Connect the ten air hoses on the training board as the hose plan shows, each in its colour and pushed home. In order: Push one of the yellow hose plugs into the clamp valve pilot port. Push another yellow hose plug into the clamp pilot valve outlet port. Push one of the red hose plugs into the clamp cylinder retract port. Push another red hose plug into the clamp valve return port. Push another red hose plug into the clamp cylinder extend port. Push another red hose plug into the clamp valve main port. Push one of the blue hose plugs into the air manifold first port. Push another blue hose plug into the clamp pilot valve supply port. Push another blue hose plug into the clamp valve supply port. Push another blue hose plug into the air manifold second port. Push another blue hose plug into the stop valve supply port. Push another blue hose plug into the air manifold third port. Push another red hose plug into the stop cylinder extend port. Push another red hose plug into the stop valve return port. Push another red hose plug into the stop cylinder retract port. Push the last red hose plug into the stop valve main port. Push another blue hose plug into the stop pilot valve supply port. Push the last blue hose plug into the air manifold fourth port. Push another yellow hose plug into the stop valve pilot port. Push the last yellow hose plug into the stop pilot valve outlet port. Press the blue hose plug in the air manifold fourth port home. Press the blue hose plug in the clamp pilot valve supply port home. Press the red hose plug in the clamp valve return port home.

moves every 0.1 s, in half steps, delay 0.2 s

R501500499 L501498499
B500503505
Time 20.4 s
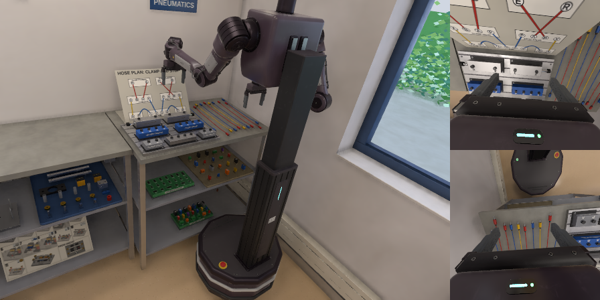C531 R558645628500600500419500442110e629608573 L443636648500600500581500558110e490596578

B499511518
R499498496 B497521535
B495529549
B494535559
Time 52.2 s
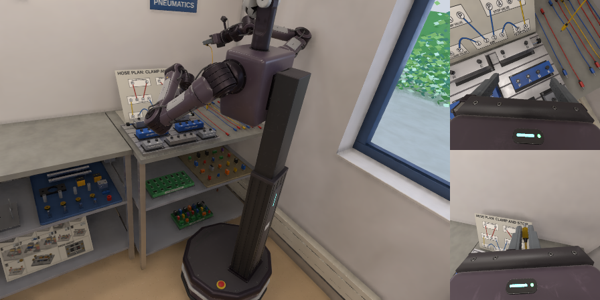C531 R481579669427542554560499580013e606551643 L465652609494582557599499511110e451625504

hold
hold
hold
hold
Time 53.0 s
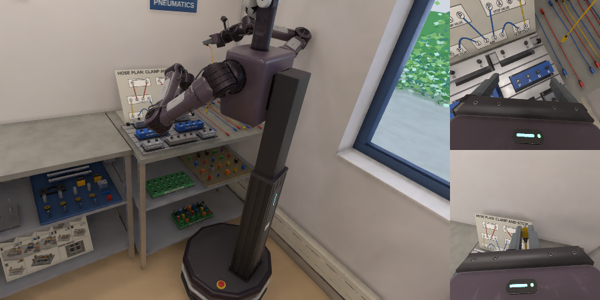C531 R481579669427542554560499580013e606551643 L465652609494582557599499511110e451625504

hold
hold
hold
hold
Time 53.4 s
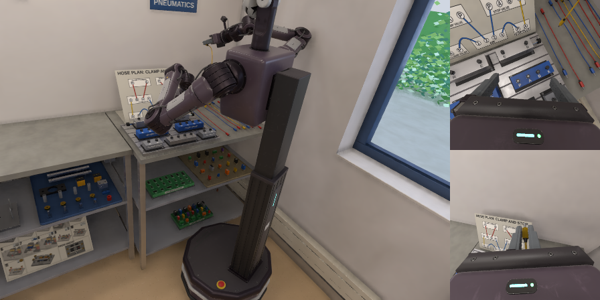C531 R481579669427542554560499580013e606551643 L465652609494582557599499511110e451625504

hold
hold
hold
hold
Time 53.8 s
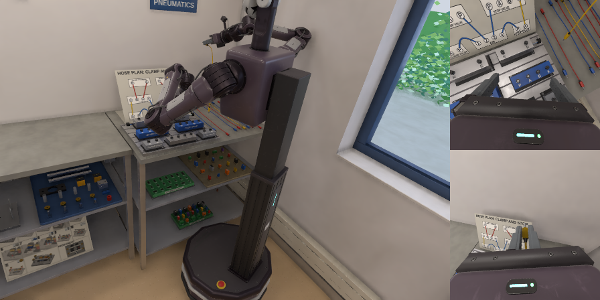C531 R481579669427542554560499580013e606551643 L465652609494582557599499511110e451625504

hold
hold
hold
hold
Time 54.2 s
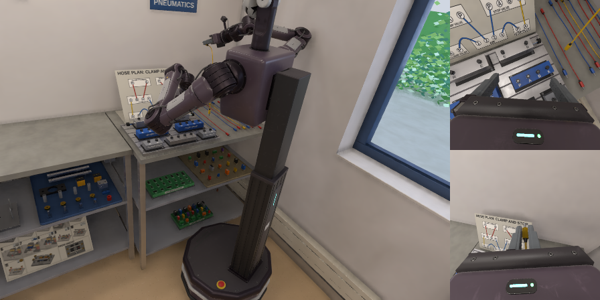C531 R481579669427542554560499580013e606551643 L465652609494582557599499511110e451625504

hold
hold
hold
hold
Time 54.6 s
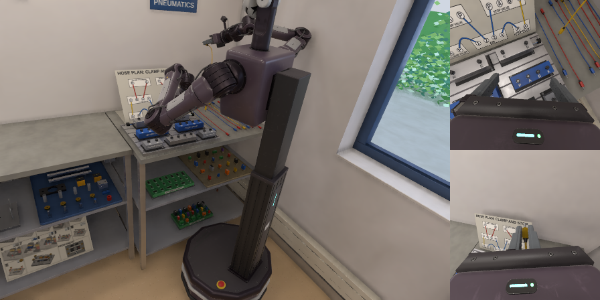C531 R481579669427542554560499580013e606551643 L465652609494582557599499511110e451625504

hold
hold
hold
hold
